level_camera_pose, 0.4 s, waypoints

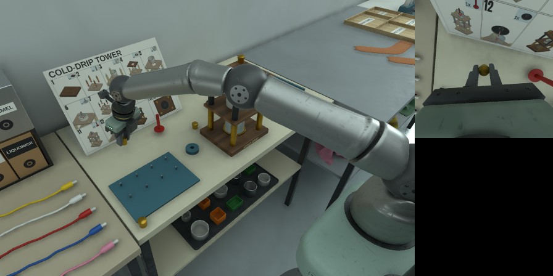R -283 634 708, -22 97 13, 49 0 87, 24. Base. Camera 690, 0 66 75, 100 -1 0
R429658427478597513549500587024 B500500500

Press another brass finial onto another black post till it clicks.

R454633435480597515558500581013
